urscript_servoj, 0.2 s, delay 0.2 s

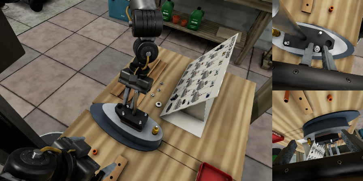R joints 61 22 -59 117 -82 -23 96, 466 -7 992, 17 56 -81, -96 29 0, 110. L joints 98 44 -120 108 -44 14 -126, 479 214 946, -8 -43 -90, -98 18 0, 22. Torso joints 793. Base. Camera 602 -128 1468, -18 61 -77, 94 34 5
servoj([1.0700, 0.3779, -1.0271, 2.0437, -1.4307, -0.4080, 1.6806]) # right
rq_move(1) # right
servoj([1.7151, 0.7617, -2.0983, 1.8811, -0.7660, 0.2517, -2.1908]) # left
rq_move(204) # left
set_torso([0.793])
set_base([0.000, 0.000, 0.0000])

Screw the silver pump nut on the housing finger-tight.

servoj([1.0704, 0.3774, -1.0275, 2.0444, -1.4311, -0.4086, 1.6817]) # right
servoj([1.6979, 0.8061, -2.0668, 1.9503, -0.7509, 0.1378, -2.0069]) # left
set_base([0.000, 0.000, 0.0001])
